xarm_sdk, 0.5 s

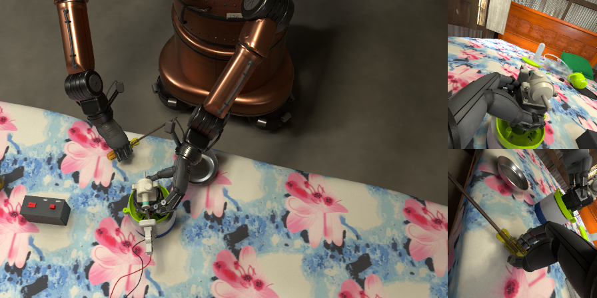R 619 -147 13, 0 0 -100, 64 77 0, 21, tips 13 21 105, 18 54 105, 3 54 105, -11 55 102. L 772 -6 137, 56 -76 -35, -81 -59 -1, 56, tips 13 -4 106, 18 -72 105, 4 -72 105, -11 -76 102. Camera 1172 264 1273, -44 -11 -89, -25 97 1
right.set_servo_cartesian([619.2, -146.6, 13.1, -179.9, 0.2, 140.5])
right.set_gripper_position(220)
right.move_thumb(13.1, 21.0, 104.6)
right.move_index(17.7, 54.4, 105.5)
right.move_middle(3.4, 54.3, 105.4)
right.move_ring(-10.7, 54.7, 102.1)
left.set_servo_cartesian([772.3, -5.6, 137.4, -178.8, -69.6, -54.9])
left.set_gripper_position(586)
left.move_thumb(12.9, -3.7, 106.1)
left.move_index(17.7, -71.5, 105.5)
left.move_middle(3.9, -72.2, 104.9)
left.move_ring(-10.6, -76.5, 102.1)

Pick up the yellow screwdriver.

right.set_servo_cartesian([618.5, -146.7, 17.9, -179.9, 0.2, 140.5])
right.set_gripper_position(10)
right.move_thumb(17.9, 61.2, 83.8)
right.move_index(16.7, 31.3, 95.1)
right.move_middle(3.8, 41.9, 99.9)
right.move_ring(-9.9, 44.8, 100.1)
left.set_servo_cartesian([772.3, -5.5, 137.4, -179.0, -69.6, -54.7])
left.set_gripper_position(432)
left.move_thumb(14.9, -46.3, 97.5)
left.move_index(17.3, -45.2, 100.5)
left.move_middle(4.2, -60.1, 102.9)
left.move_ring(-9.8, -70.4, 102.4)
